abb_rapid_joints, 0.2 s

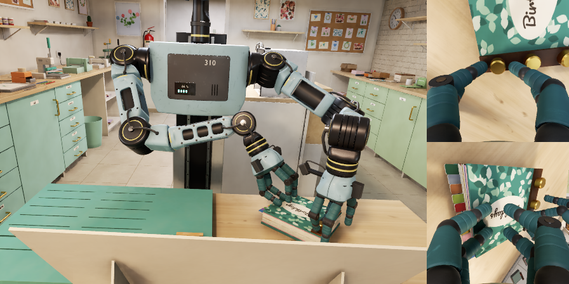R joints 44 -10 -75 88 20 -71 33, 390 248 59, 39 51 -76, 47 61 64, 14, tips 19 -15 131, 19 15 131, -19 15 131, -19 -15 131. L joints 49 49 -46 89 -116 99 159, 511 317 58, 0 0 -100, -67 74 0, 26, tips 19 21 131, 19 -21 131, -19 -56 131, -19 56 131. Torso joints 684. Base. Camera 1062 40 441, -94 2 -33, 0 100 4
T_ROB_R: MoveAbsJ [43.5,-10.2,-75.5,87.9,20.0,-71.4,32.8], vmax, fine, tool0;
T_ROB_R: g_MoveTo 14.0;
T_ROB_R: Set_thumb [18.6,-15.0,131.1];
T_ROB_R: Set_index [18.6,15.2,130.6];
T_ROB_R: Set_middle [-18.6,15.3,130.9];
T_ROB_R: Set_ring [-18.6,-15.0,131.1];
T_ROB_L: MoveAbsJ [49.5,49.4,-46.0,88.5,-115.8,99.2,159.3], vmax, fine, tool0;
T_ROB_L: g_MoveTo 25.8;
T_ROB_L: Set_thumb [18.7,21.1,130.7];
T_ROB_L: Set_index [18.6,-20.9,130.7];
T_ROB_L: Set_middle [-18.6,-56.0,130.7];
T_ROB_L: Set_ring [-18.6,56.1,131.0];
Set_torso [684.2];
Set_base [0.0,0.0,0.0];

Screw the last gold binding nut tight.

T_ROB_R: MoveAbsJ [43.1,-10.2,-76.0,86.4,19.8,-70.4,32.7], vmax, fine, tool0;
T_ROB_R: g_MoveTo 27.6;
T_ROB_R: Set_thumb [17.6,-29.0,134.1];
T_ROB_R: Set_index [18.6,14.7,130.6];
T_ROB_R: Set_middle [-18.6,14.4,130.8];
T_ROB_R: Set_ring [-18.6,-36.1,135.1];
T_ROB_L: MoveAbsJ [49.6,49.3,-46.0,88.0,-115.9,99.3,159.6], vmax, fine, tool0;
T_ROB_L: g_MoveTo 25.6;
T_ROB_L: Set_thumb [18.6,21.0,130.7];
T_ROB_L: Set_index [18.6,-21.7,130.4];
T_ROB_L: Set_middle [-18.6,-56.5,130.6];
T_ROB_L: Set_ring [-18.6,56.3,130.9];
Set_torso [683.4];
Set_base [0.1,0.1,0.0];
